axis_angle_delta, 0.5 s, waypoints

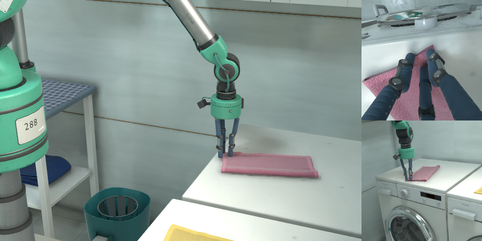R 756 239 871, 0 0 -100, -57 82 0, 24. Camera 1248 -1298 1653, -36 85 -38, 92 39 -1

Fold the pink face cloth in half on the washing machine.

position: 0.0 0.0 6.0; rotation: -0.96 0.17 -0.21 0.3; gripper: 4.0
